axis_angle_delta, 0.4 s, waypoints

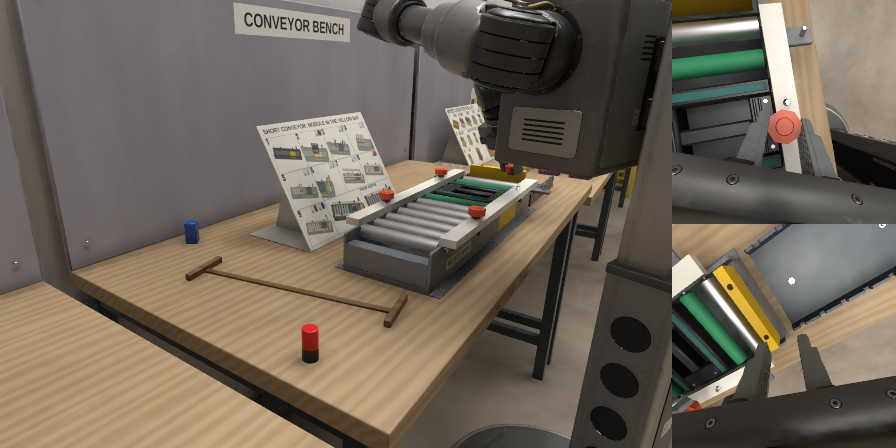R 410 -340 1046, 0 0 -100, 0 -100 0, 30. L 284 -125 978, -3 -45 -89, -100 6 1, 30. Base. Camera -357 888 1214, 76 -56 -33, -60 -80 1

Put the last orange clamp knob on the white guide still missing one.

right position: 0.0 0.1 0.0
left position: -0.3 -0.7 -1.7; rotation: -0.68 -0.27 -0.68 1.3; gripper: 0.0
base: 0.0 0.0 0.0
